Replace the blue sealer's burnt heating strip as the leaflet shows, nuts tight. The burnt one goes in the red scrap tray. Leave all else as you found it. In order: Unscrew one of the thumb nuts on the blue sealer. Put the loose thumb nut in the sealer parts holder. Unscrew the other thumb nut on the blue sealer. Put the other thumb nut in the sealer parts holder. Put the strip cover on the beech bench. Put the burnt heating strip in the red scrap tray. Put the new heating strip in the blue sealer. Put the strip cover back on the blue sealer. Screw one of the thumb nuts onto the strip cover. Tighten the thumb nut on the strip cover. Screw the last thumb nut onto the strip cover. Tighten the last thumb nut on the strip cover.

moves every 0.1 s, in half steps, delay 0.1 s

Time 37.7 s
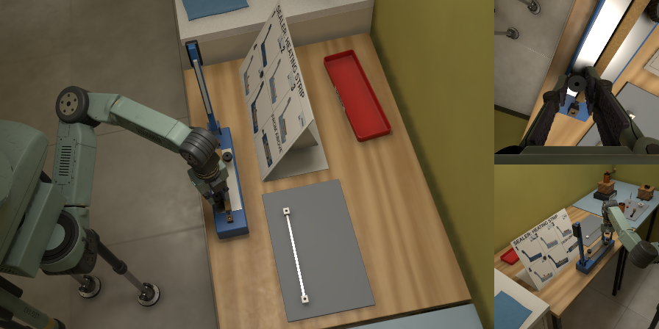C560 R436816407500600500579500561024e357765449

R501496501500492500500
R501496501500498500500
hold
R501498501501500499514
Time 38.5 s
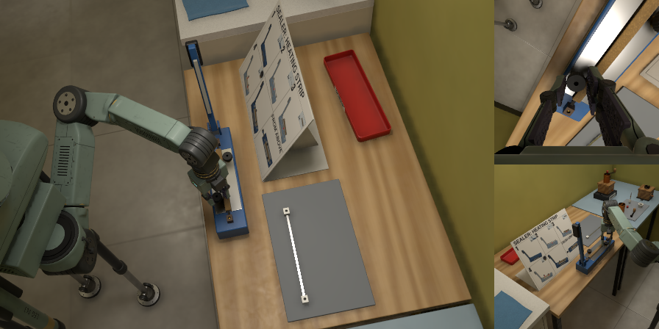C560 R436816407500600500574500567032e356763448

hold
hold
hold
R500500500500516500500
R500500500500536500500
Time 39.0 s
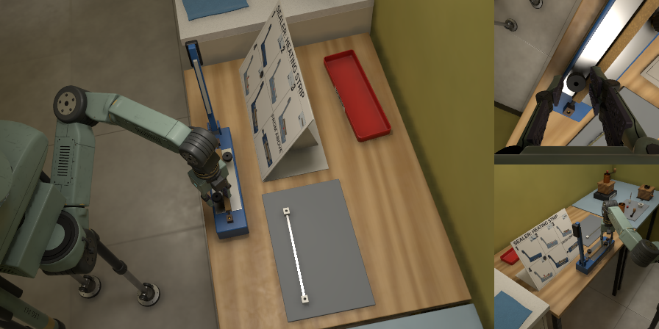C560 R436816407500600500575500567038e356764448

R500500500500558500500
R499502499500574500500e511538514
R499502499500590500500
R500500500500598500500
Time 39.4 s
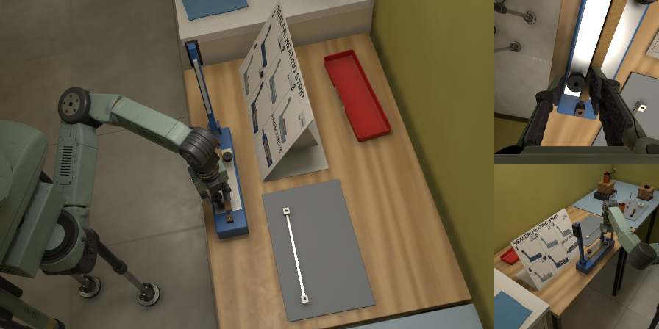C560 R436816407500600500594500534038e357769450

R500500500500602500500e508516503
R503500500500602500500e504506501
R501498501500602500500e500492497
R500500500500600500500e500500500
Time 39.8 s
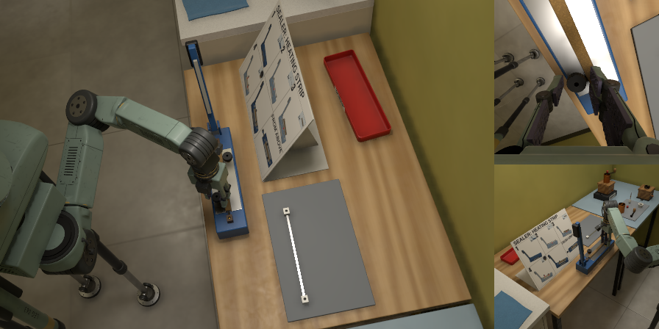C560 R436816407500600500592500461038e359774451

R500500500500602500500e497492497
R501500499500604500500
R500498500500604500500e500500500
R500500500500604500500e499500501
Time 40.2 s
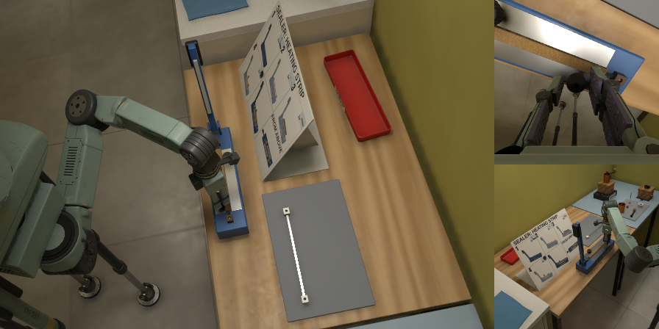C560 R436816407500600500542500409038e360774451

R500500500500604500500e496490499
R500500500500604500500e500500500
R501500501500602500500e503510503
R501500501500602500500e499502501
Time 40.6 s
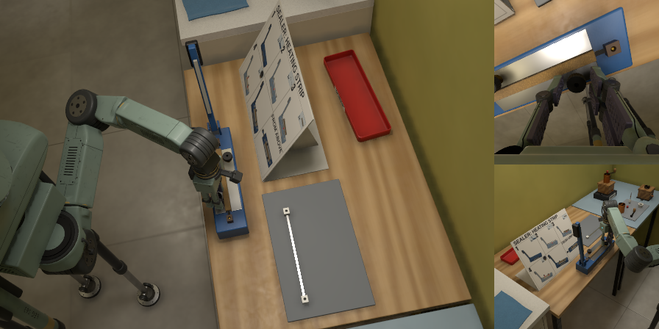C560 R436816407500600500468500405038e360773451

R500500500500604500500e499500501
R499500499500602500500e496492499
R500500500500604500500e496500501
R500500500500604500500e494496500
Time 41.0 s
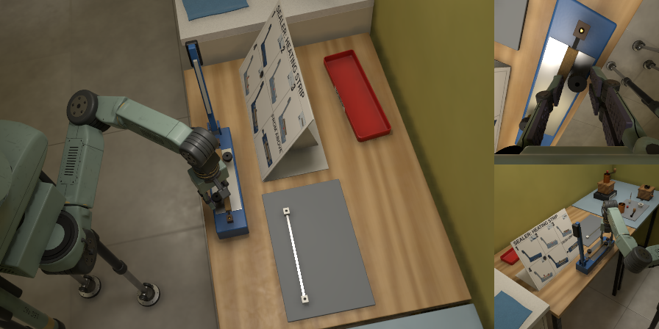C560 R436816407500600500412500452038e360773451

R500500500500604500500
R500500500500604500500e500500500
R500500500500602500500e500500500
R499500499500602500500e494488497
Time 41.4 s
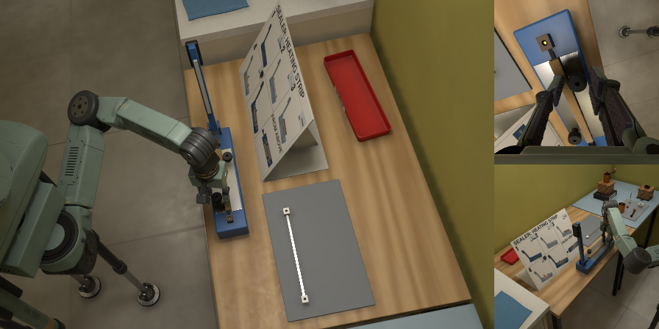C560 R436816407500600500403500526038e360774451

R499500499500602500500e500502500
R499500501500602500500e500502500
R501500501500600500500e501504501
R500502500500600500500
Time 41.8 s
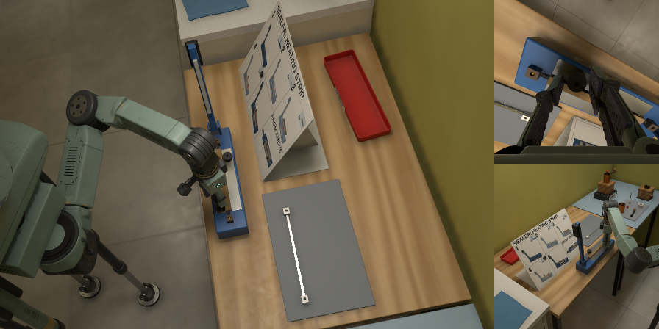C560 R436816407500600500447500585038e359774451

R500502500500596500500e503504500
R500502500500586500500e499494499
R500498500500566500500
R500500500500546500500
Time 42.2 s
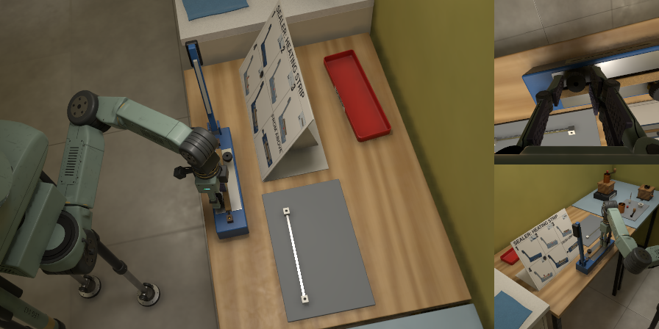C560 R436816407500600500513500599038e360775452

R500502500500526500500
hold
hold
R500500500501498501462
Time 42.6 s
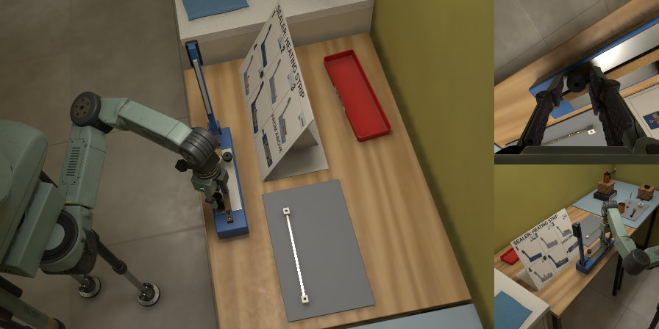C560 R436816407500600499535501594038e361777452

hold
R500500500500500500500
hold
hold
